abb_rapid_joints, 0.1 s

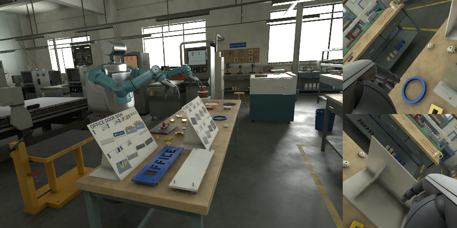R joints 69 17 -42 74 32 -86 29, 640 -156 281, 0 -1 -100, 100 6 0, 60, tips 15 -4 124, 16 97 125, 6 43 74. L joints 75 36 -43 55 59 -71 -6, 663 356 278, 0 0 -100, -98 21 0, 96, tips 15 12 123, 22 -105 124, 4 -106 125. Torso joints 389. Base. Camera 1218 -1535 518, -38 89 -23, 92 38 -6
T_ROB_R: MoveAbsJ [68.8,17.0,-41.8,74.3,31.7,-85.6,29.0], vmax, fine, tool0;
T_ROB_R: g_MoveTo 59.8;
T_ROB_R: Set_thumb [14.8,-4.4,124.5];
T_ROB_R: Set_index [15.5,97.4,125.2];
T_ROB_R: Set_middle [6.3,43.4,74.1];
T_ROB_L: MoveAbsJ [74.6,35.9,-42.7,54.7,58.8,-70.6,-5.7], vmax, fine, tool0;
T_ROB_L: g_MoveTo 96.0;
T_ROB_L: Set_thumb [15.2,12.3,123.0];
T_ROB_L: Set_index [21.6,-105.3,124.4];
T_ROB_L: Set_middle [4.0,-105.8,125.4];
Set_torso [389.0];
Set_base [0.0,0.0,0.0];

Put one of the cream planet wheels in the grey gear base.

T_ROB_R: MoveAbsJ [68.9,17.0,-41.8,74.2,31.8,-85.6,28.9], vmax, fine, tool0;
T_ROB_R: g_MoveTo 59.5;
T_ROB_R: Set_thumb [14.9,-4.3,124.5];
T_ROB_R: Set_index [15.5,97.6,125.1];
T_ROB_R: Set_middle [6.3,43.4,74.2];
T_ROB_L: MoveAbsJ [74.6,35.8,-42.8,54.7,58.7,-70.6,-5.6], vmax, fine, tool0;
T_ROB_L: g_MoveTo 95.9;
T_ROB_L: Set_thumb [15.3,11.8,122.7];
T_ROB_L: Set_index [21.5,-105.2,124.7];
T_ROB_L: Set_middle [4.1,-106.1,125.3];
Set_base [29.7,28.3,-5.6];
